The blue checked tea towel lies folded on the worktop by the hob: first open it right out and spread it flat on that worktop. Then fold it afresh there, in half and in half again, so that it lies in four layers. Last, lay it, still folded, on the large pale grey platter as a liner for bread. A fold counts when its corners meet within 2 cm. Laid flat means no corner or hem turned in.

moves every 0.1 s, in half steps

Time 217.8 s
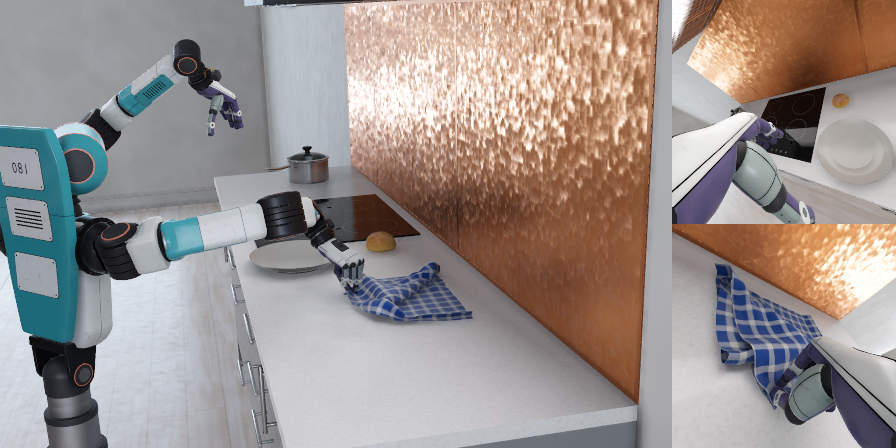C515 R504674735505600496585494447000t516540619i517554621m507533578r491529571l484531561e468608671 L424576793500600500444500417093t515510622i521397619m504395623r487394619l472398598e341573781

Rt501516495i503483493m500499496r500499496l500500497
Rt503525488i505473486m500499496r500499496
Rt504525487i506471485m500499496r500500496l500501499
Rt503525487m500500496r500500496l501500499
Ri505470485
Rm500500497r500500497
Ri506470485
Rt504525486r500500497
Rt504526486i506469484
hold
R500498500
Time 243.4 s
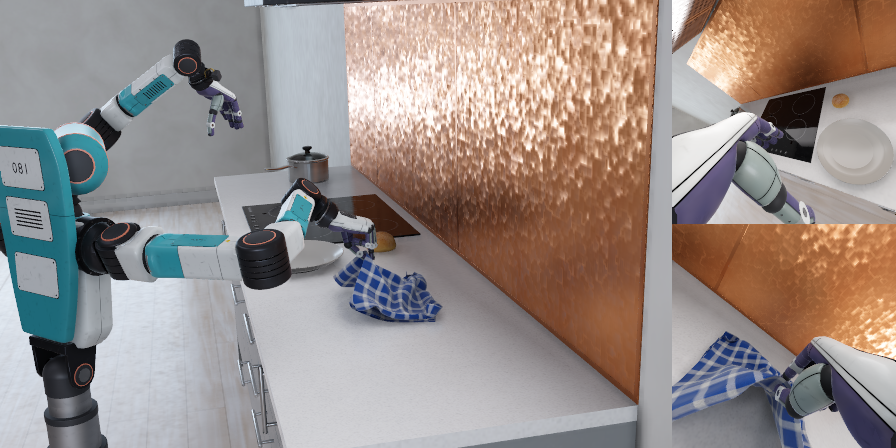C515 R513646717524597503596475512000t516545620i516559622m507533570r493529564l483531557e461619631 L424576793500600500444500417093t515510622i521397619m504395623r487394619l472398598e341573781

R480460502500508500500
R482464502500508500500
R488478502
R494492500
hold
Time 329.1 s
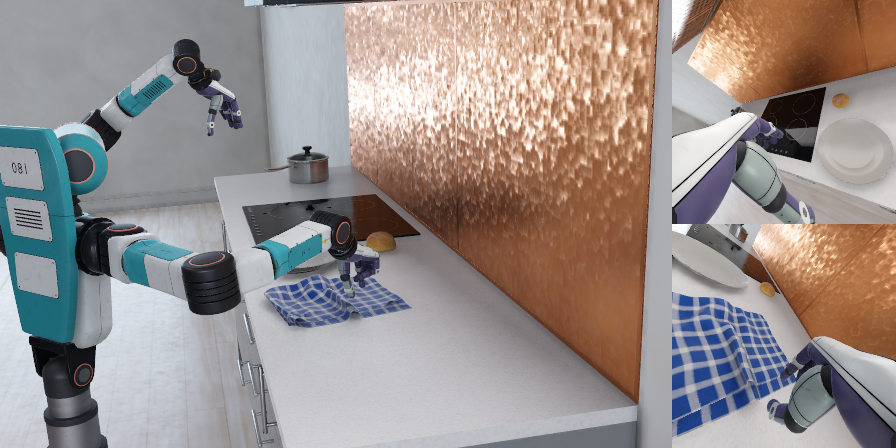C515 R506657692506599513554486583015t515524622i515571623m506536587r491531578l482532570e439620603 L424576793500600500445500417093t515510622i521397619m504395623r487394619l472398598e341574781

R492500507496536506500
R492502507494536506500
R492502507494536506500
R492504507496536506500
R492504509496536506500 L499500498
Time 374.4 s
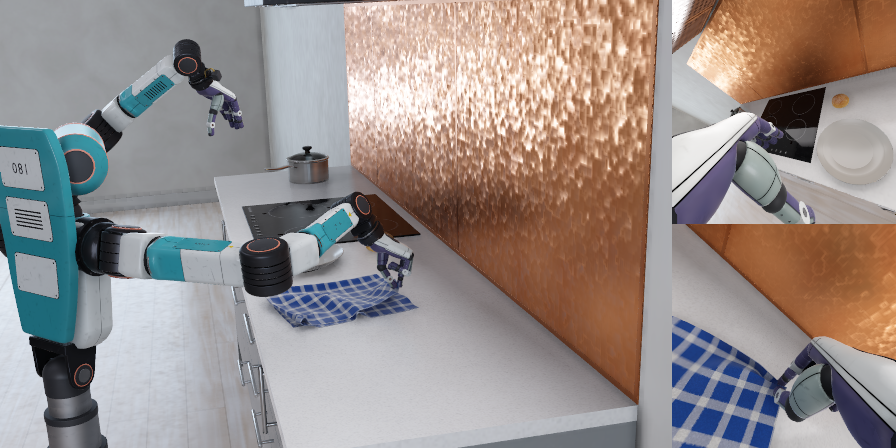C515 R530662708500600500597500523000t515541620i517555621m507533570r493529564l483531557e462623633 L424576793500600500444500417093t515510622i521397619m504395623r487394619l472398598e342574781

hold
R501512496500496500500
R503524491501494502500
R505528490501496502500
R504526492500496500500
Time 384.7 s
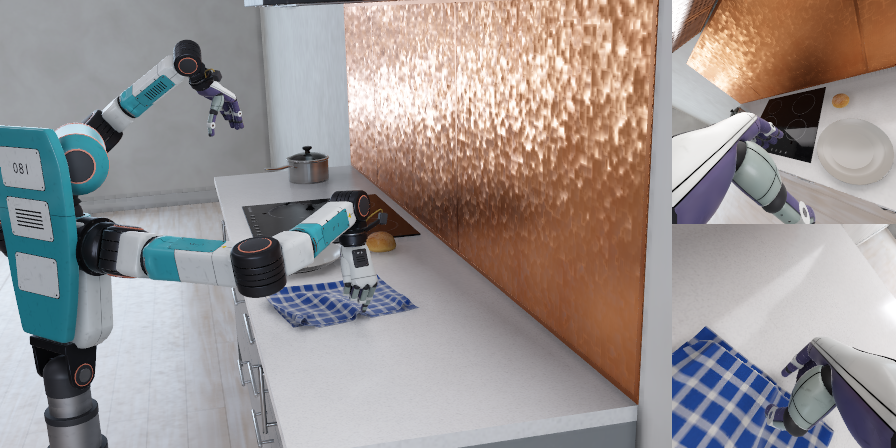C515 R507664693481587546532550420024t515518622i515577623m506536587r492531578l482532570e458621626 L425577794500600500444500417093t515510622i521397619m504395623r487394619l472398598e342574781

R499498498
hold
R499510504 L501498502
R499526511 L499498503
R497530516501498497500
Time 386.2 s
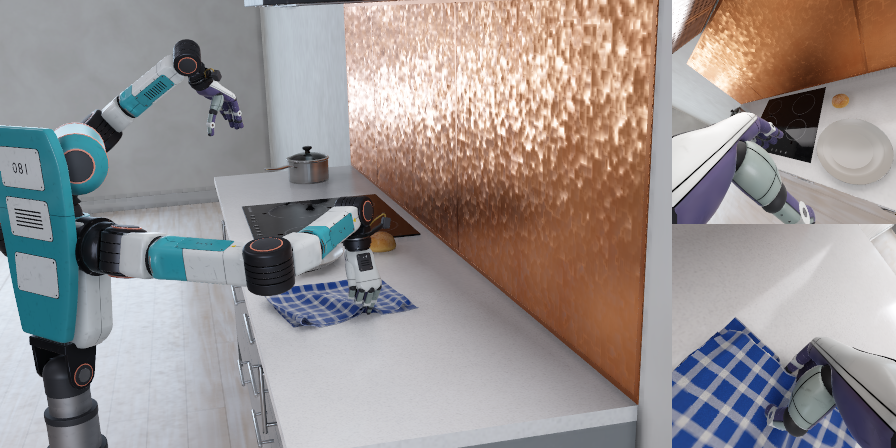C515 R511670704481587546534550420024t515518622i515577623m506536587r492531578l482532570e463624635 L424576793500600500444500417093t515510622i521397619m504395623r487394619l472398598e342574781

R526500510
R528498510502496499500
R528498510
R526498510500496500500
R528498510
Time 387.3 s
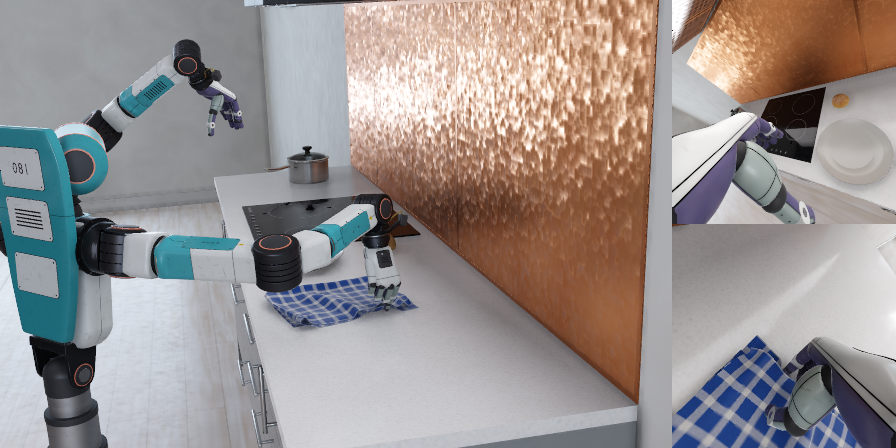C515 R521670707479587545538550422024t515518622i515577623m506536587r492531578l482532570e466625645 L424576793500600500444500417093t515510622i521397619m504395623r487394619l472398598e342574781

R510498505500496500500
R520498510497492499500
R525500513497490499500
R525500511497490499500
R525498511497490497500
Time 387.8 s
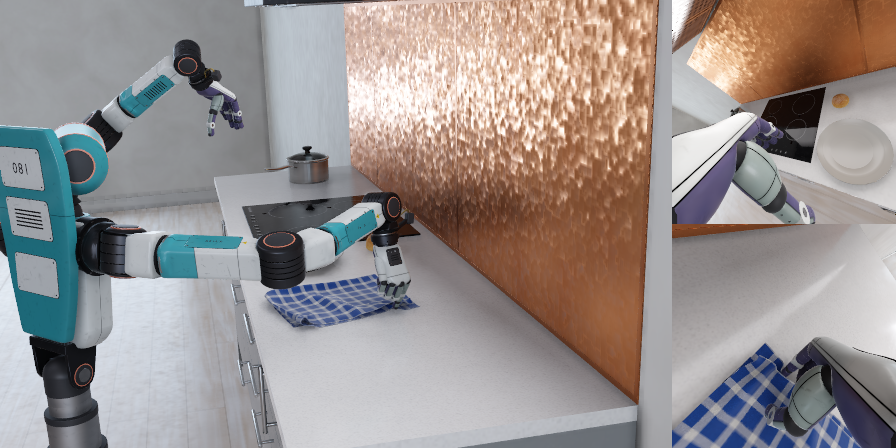C515 R526670710476588542544548424024t515518622i515577623m506536587r492531578l482532570e467626651 L424576793500600500444500417093t515510622i521397619m504395623r487394619l472398598e342574781

R523498512497490497500
R523498512497490497500
R522498510497492497500t500502500i500506500
R514500504497494499500i500503500
Rt500504500i500499500
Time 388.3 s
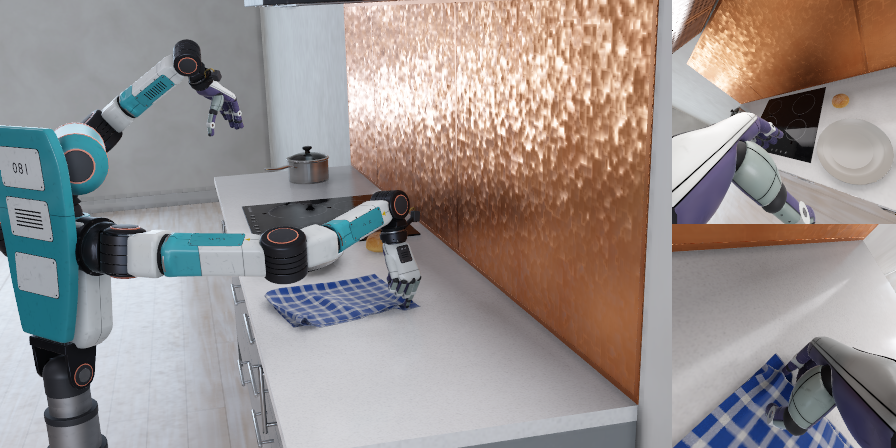C515 R532670712474589537550545426024t515519622i515581623m506536587r492531578l482532570e469626659 L424576793500600500444500417093t515510622i521397619m504395623r487394619l472398598e342574781

R501500497i500494500
R503500495t500504500i500493500
R503500495t500504500i500494500
R503500495i500493500
R503500495t500503500i500494500
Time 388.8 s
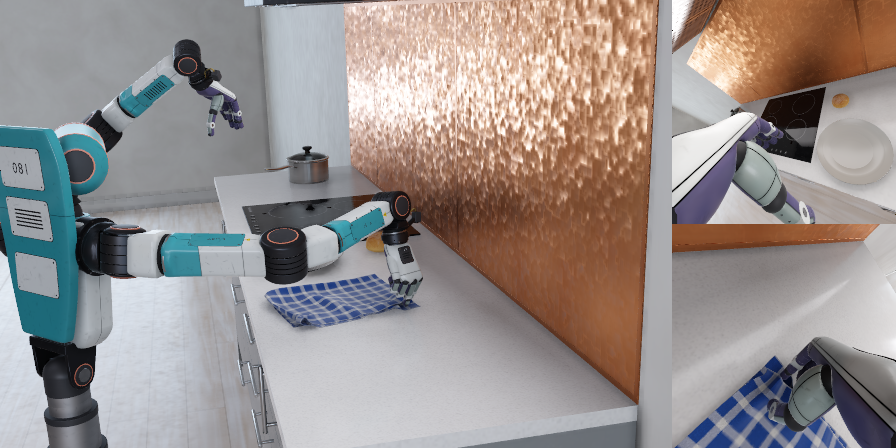C515 R532670711474589537550545426014t515525622i515570623m506536587r492531578l482532570e469626658 L424576793500600500444500417093t515510622i521397619m504395623r487394619l472398598e342574781

R503502495t500503499i500492499
Rt501512496i502484497m500499497r500499497l501500498
R501500496t500502500i500497500m500501500r499500500l500500501
R503500495t500501501i500501500m500500501
R503500495t499499502r500500501
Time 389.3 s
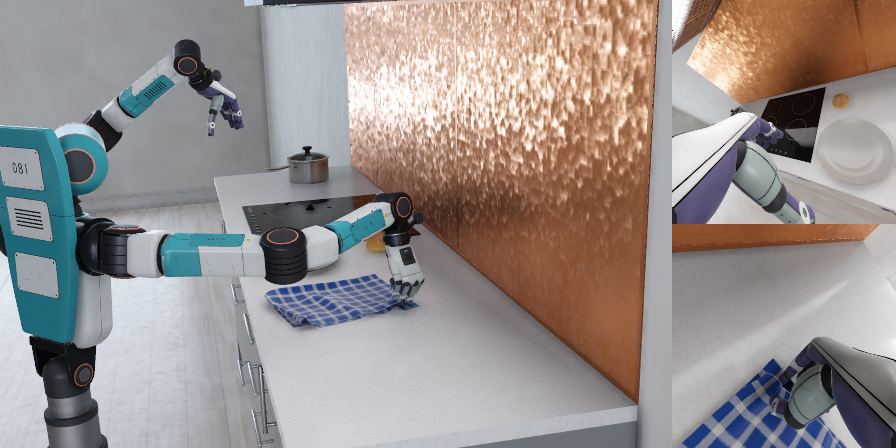C515 R533670710475589537550545426005t515530622i516562622m506536587r491531578l481532570e468626658 L424576793500600500444500417093t515510622i521397619m504395623r487394619l472398598e342574781

Rt500501500
Rt501512496i501488498m500499497r501499497l501500498
Rt500502500i499505501m500500499r500500499l501501500
Ri500505501
Rt500498501i501497499
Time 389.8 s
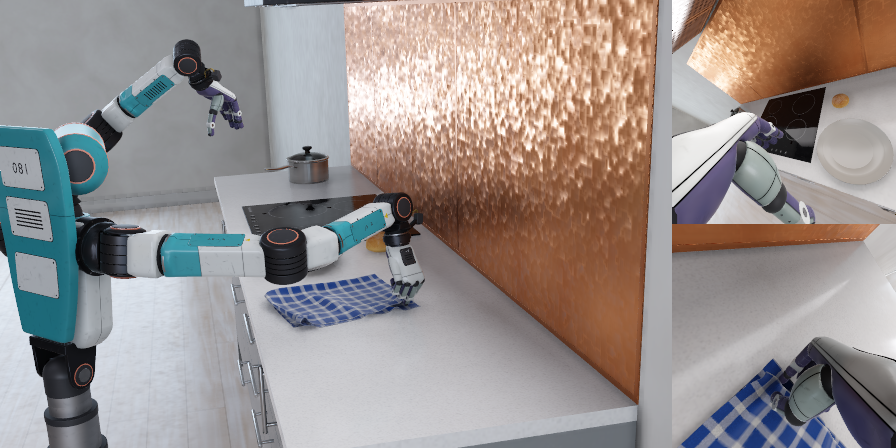C515 R533671710474589537550545426001t515534621i516564623m506536586r491531578l482532570e468626658 L424576793500600500444500417093t515510622i521397619m504395623r487394619l472398598e342574781

Rt500498501i500499500l500500501
Rm500500501
hold
hold
R499500498t500502500i500499500
R501500497t500505500i501496499
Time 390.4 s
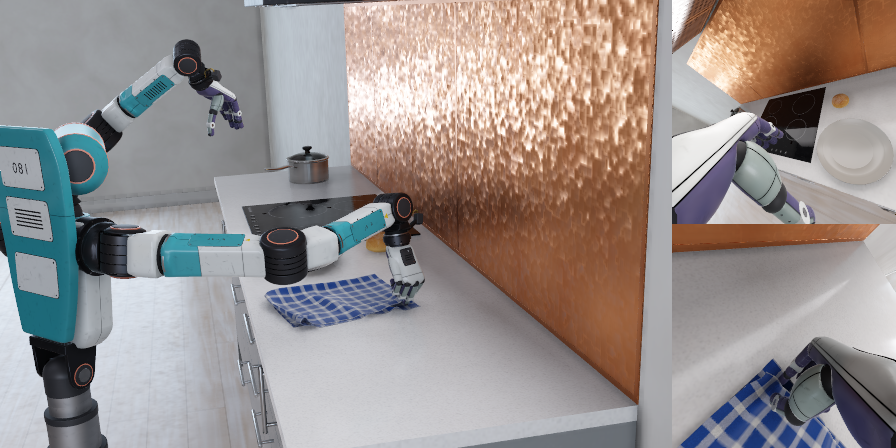C515 R533671709474589537550545426001t515533622i516562622m506536587r491531578l482532570e468626658 L424576793500600500444500417093t515510622i521397619m504395623r487394619l472398598e342574781

R501500497t500505500i501495499
R501500497t500505500i500497500
R501502496t500504500i499504501
Rt500504500i499503501
R501500497t500505500i500499500
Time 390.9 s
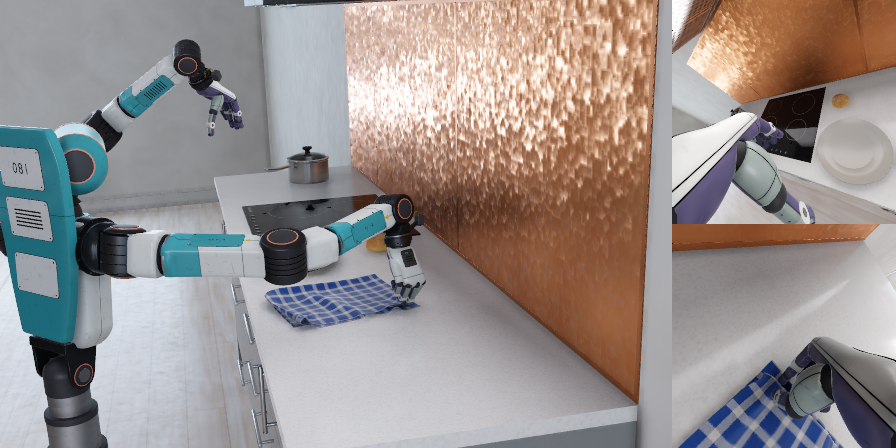C515 R534671709474589537550545426000t515539622i516561622m506536587r491531578l482532570e468626658 L424576793500600500444500417093t515510622i521397619m504395623r487394619l472398598e342574781

R501500497t500505499i501496499
R501500497t500506499i501495499
R501500496t499506499
Ri500499500
Rt499507499i500498499
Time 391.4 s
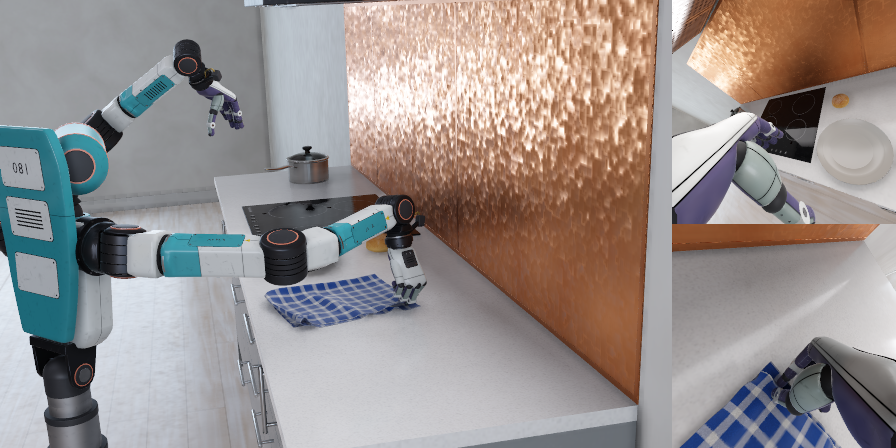C515 R534672708474589537550545426000t516540623i517557621m506537588r491531578l482532570e468626658 L425576793500600500444500417093t515510622i521397619m504395623r487394619l472398598e342574781

Ri500497499
L497498499
Ri500501500
hold
Ri499504501
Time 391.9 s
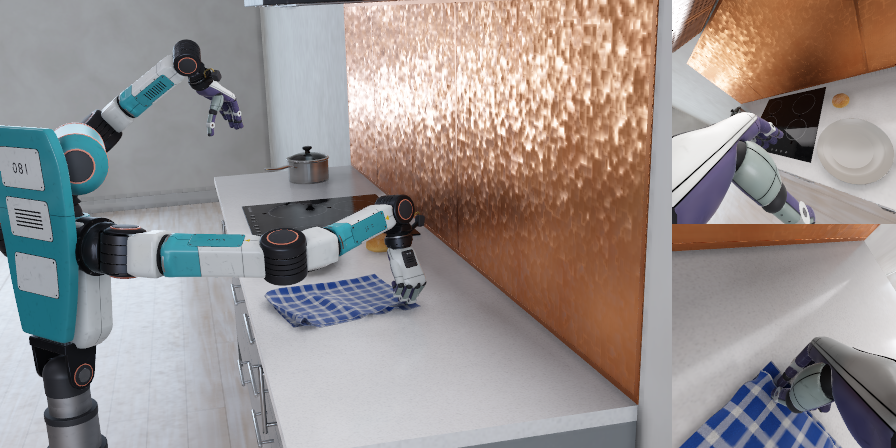C515 R534672708474589537550545426000t516540624i517556621m506538588r491531578l482532570e468626658 L424576793500600500444500417093t515510622i521397619m504395623r487394619l472398598e342574781

Ri499508502
Rt499507498
Ri499503501
R500500500t499506498i500496499
Rt499500498i501495499
R500500500492500494500t499495498i500497500
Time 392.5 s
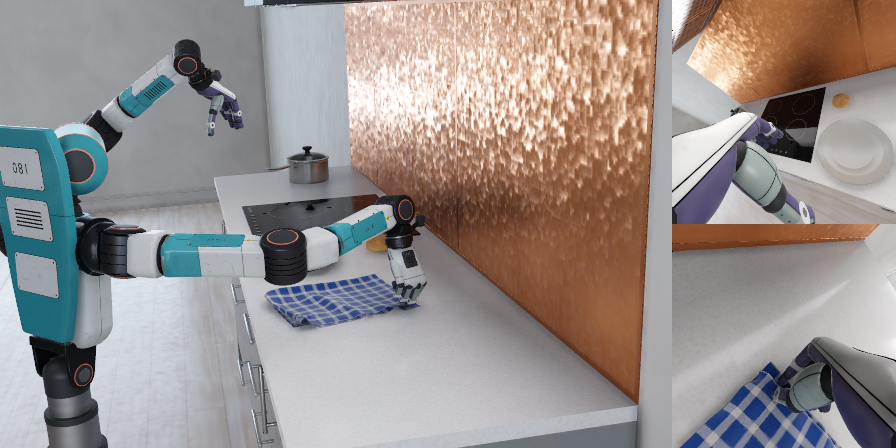C515 R534672708474589537550545426000t516541624i516561622m506538588r491531578l482532570e468626658 L424576793500600500444500417093t515510622i521397619m504395623r487394619l472398598e342574781

R501502502481502485500t499494498i500501500
R501502502473502481500t499493499i499504501
R500500500471500482500t500498500i500501500
R502498499473500481500t500497500i500502500
R499498498473500481500t500499500i500501500
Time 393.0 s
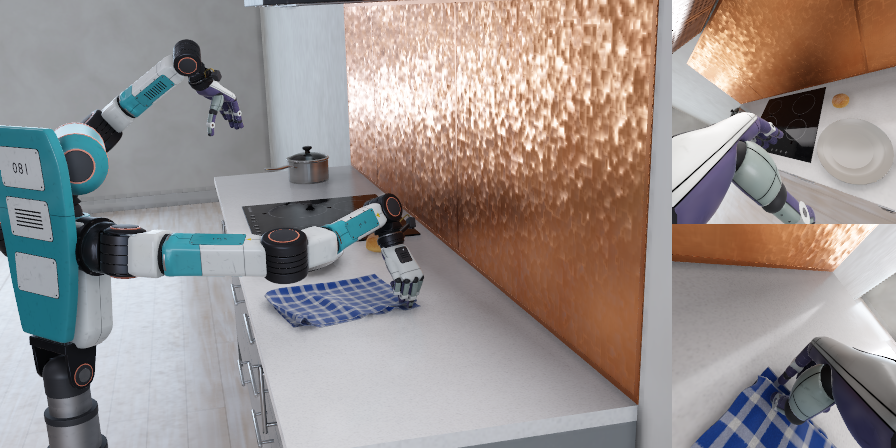C515 R535672707489598516555519419000t515534622i516561622m506536587r491531578l482532570e469627661 L424576793500600500444500417093t515510622i521397619m504395623r487394619l472398598e342574781

R499498498473500481500t500495500i499504501e500498513
R499498498475500483500t500493500i499507501
R501498497484500488500t500492500i499507501
R503502495492500496500
R507502489
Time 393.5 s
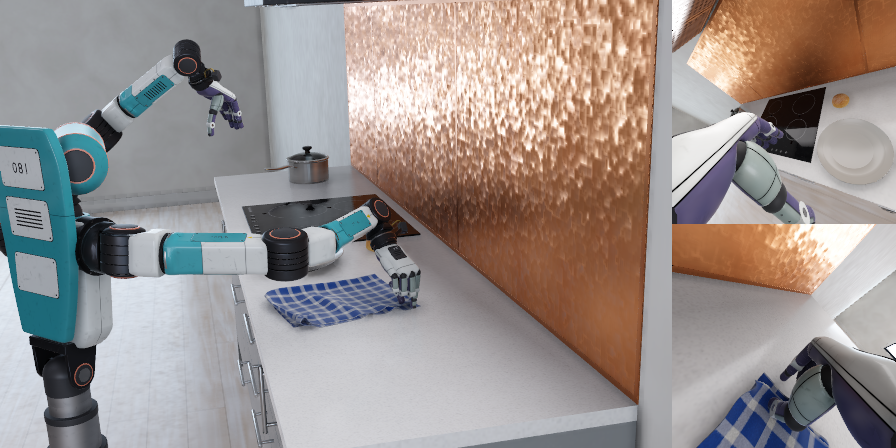C515 R536672706501600498556498417012t515526622i515569623m506536587r491531578l482532570e469627664 L424576793500600500444500417093t515510622i521397619m504395623r487394619l472398598e342574781

R510502484
R509494482
R508486485t500502500i500499500
R505476490500496500500t500498500i500503500
R503470495500492500500t500497500i500504500
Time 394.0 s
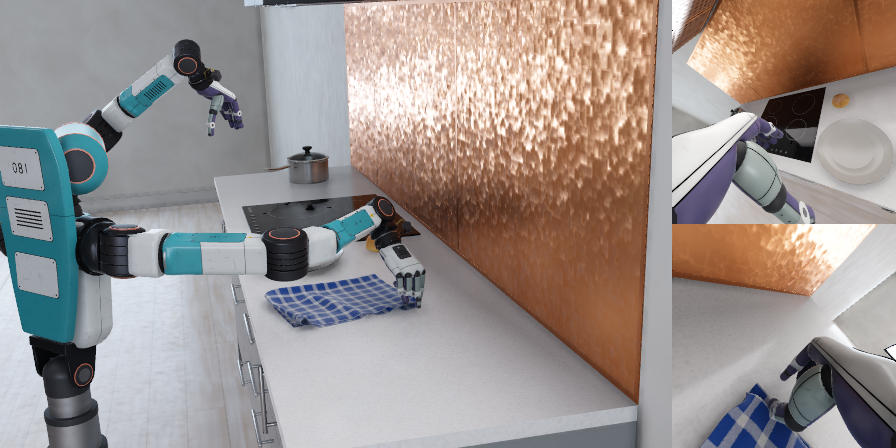C515 R538670702501600498557498418013t515525622i515570623m506536587r491531578l482532570e469626662 L424576793500600500444500417093t515510622i521397619m504395623r487394619l472398598e342574781

R498472501500482500500
R497480503502472499500
R495488504503466501500
R493492504501466502500
R494492506501466502500
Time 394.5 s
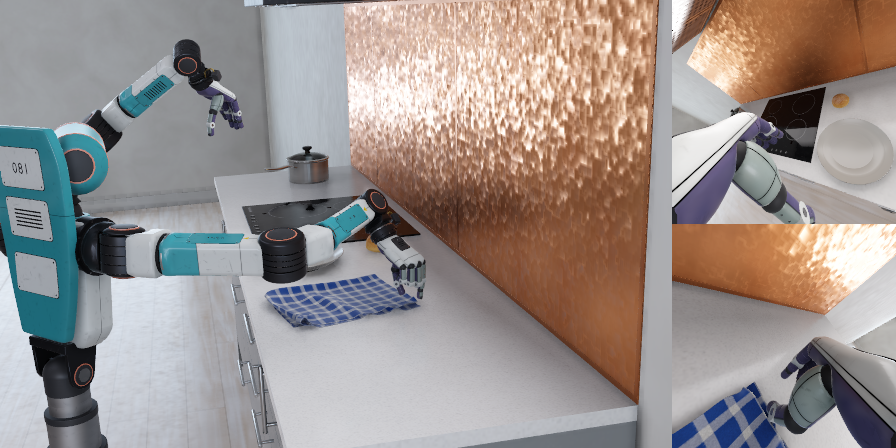C515 R538665703501600499576498435018t515522622i515574623m506536587r491531578l482532570e468625654 L424576793500600500444500417093t515510622i521397619m504395623r487394619l472398598e342574781

R496490506503464501500
R496490506503464501500
R496492506500466500500
R496494506500466500500
R496496506503464501500
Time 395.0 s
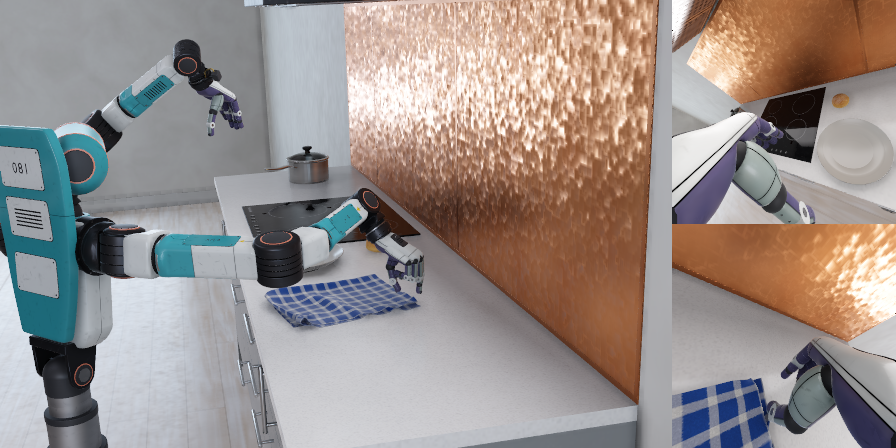C515 R537663705500600499592499460018t515522622i515574623m506536587r491531578l482532570e466624646 L424576793500600500444500417093t515510622i521397619m504395623r487394619l472398598e342574781

R496496506503464501500
R497498503500466500500
R496500506500466500500
R497500505500464500500
R497500505500464500500
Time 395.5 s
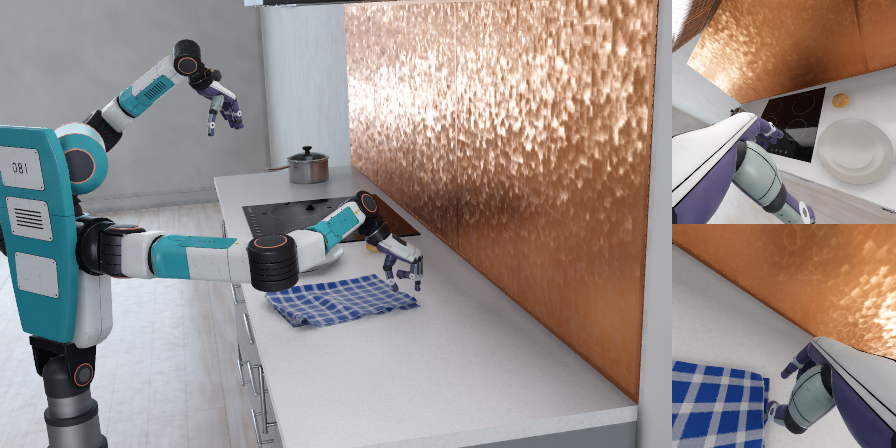C515 R536663707500600500600500497018t515522622i515574623m506536587r491531578l482532570e464624639 L424576793500600500444500417093t515510622i521397619m504395623r487394619l472398598e342574781

R497500505502466499500
R497500505502466499500
R497500503500466500500
R496498501500476500500
hold
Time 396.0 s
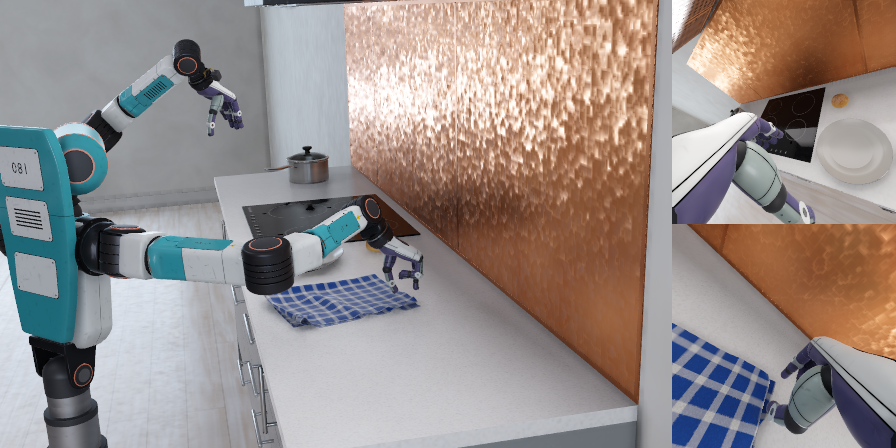C515 R535663707500600500596500527018t515522622i515574623m506536587r491531578l482532570e462623634 L424576793500600500444500417093t515510622i521397619m504395623r487394619l472398598e342574781

L499500503
hold
R500500500i500499500
R499500496500498500500t500497500i500503500
R494502494t500493500i500507500
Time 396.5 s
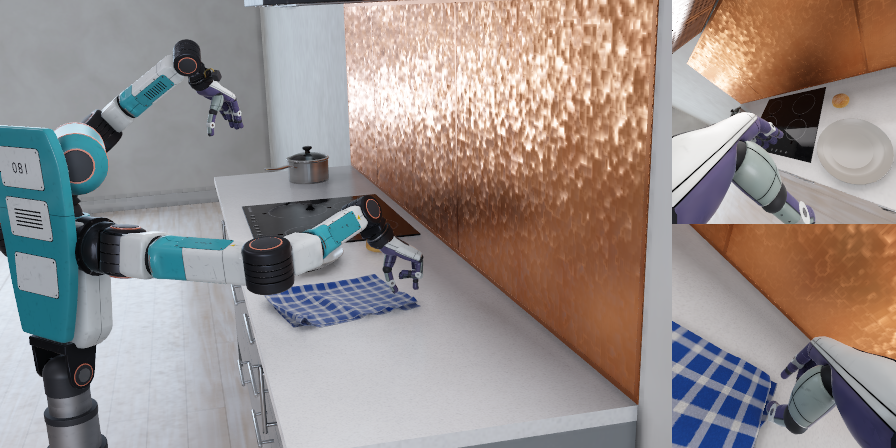C515 R535664708500600500596500528019t515521622i515574623m506536587r491531578l482532570e462623634 L424576793500600500444500417093t515510622i521397619m504395623r487394619l472398598e342574781

R491504490501498502500t500490500i500510500
R491504492t500489500i500511499
R494502494t500489500i500510499
R494502494500498500500t500489500i500510498
R492504494t500489500i500510498
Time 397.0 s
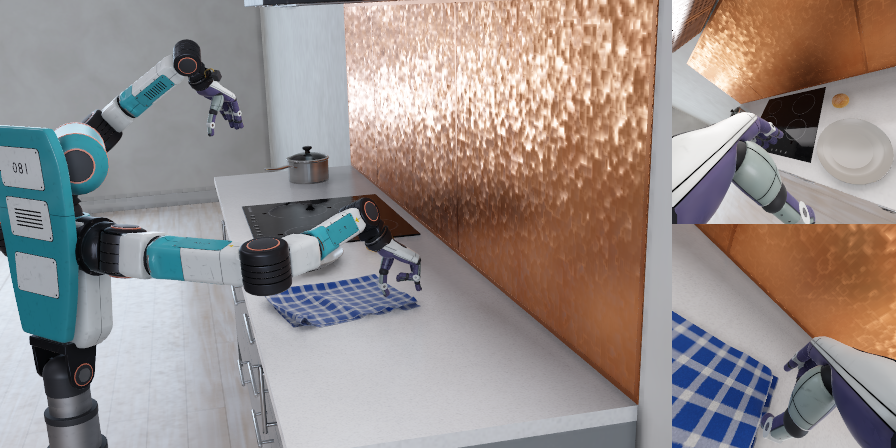C515 R533665706499600500596501529043t514505622i515590622m506536587r491531578l482532570e461623632 L424576793500600500444500417093t515510622i521397619m504395623r487394619l472398598e342574781

R492504494500498500500
R492502494501498502500
R494502494501498502500
R494502494500498500500
R492502494500498500500
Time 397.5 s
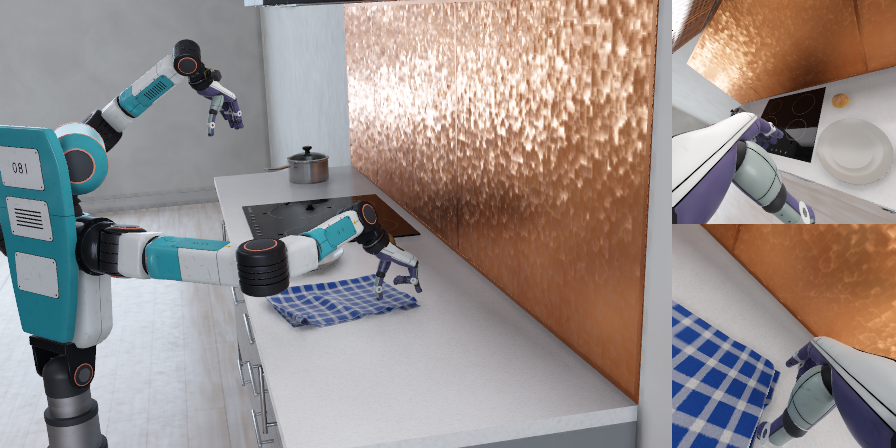C515 R531666705499600500595501531053t515498622i515596621m506536587r491531578l482532570e460623629 L424576793500600500444500417093t515510622i521397619m504395623r487394619l472398598e342574781

R492502494
R492504494499498503500
R494510494
R496518495500498500500
R499526498
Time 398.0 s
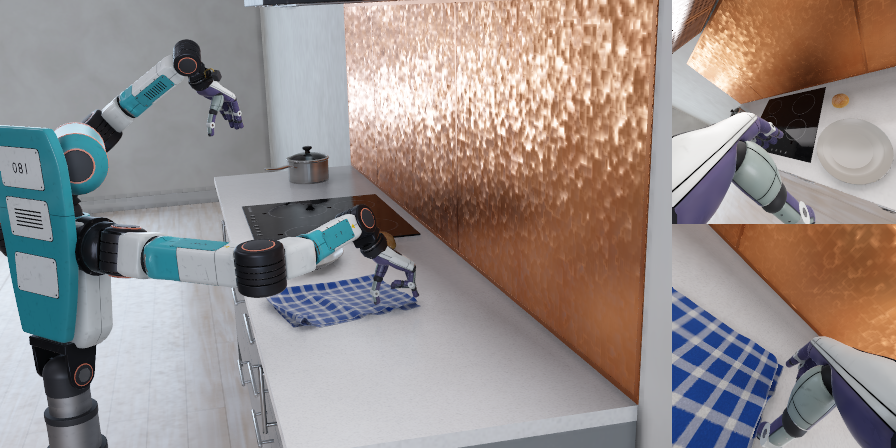C515 R530669703498600500594502533053t515498622i515596621m506536587r491531578l482532570e459622628 L424576793500600500444500417093t515510622i521397619m504395623r487394619l472398598e342574781

R500528500
R498520501
hold
R499500498
hold
hold
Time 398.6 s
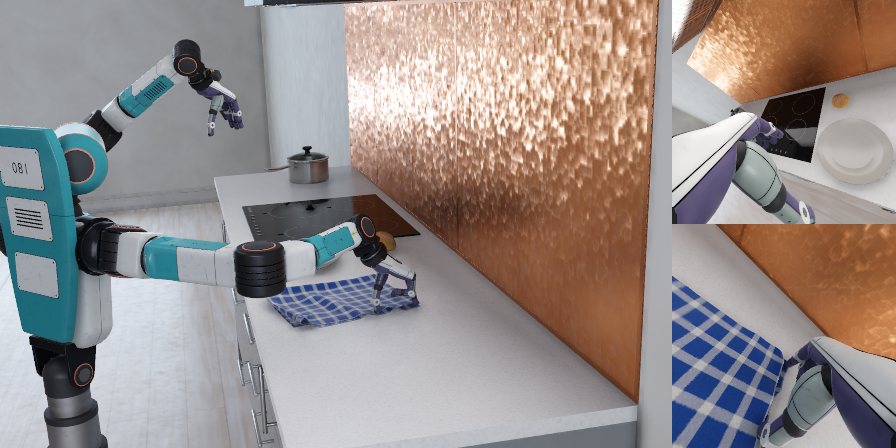C515 R530673703498600500594502533053t515498622i515596621m506536587r491531578l482532570e459623627 L424576793500600500444500417093t515510622i521397619m504395623r487394619l472398598e342574781

R501502502500502500500
R499504503499504498500
R499504503499504498500
hold
Rt501500500
